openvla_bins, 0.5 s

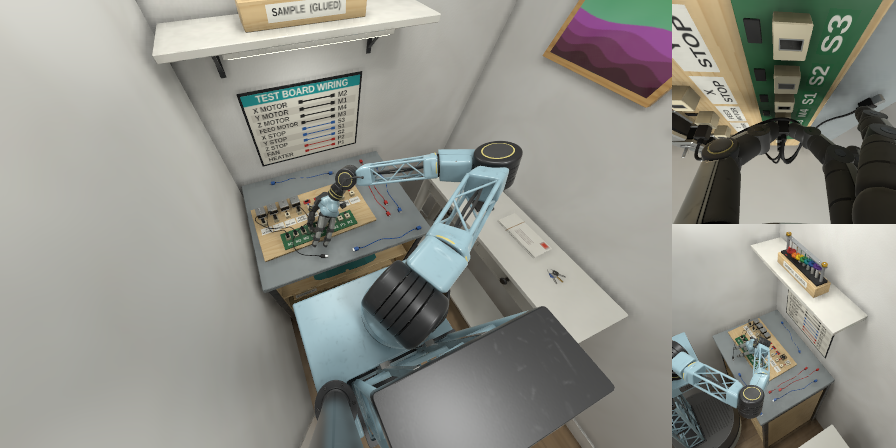R -106 6 993, -55 67 51, 41 74 -53, 8, tips 0 -17 175, 30 101 174, 0 14 178, -30 103 173. Base. Camera 899, 0 -54 -84

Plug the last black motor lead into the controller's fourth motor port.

128 126 124 128 128 128 0 128 128 128 128 126 129 128 128 128 128 124 129 128 128 128
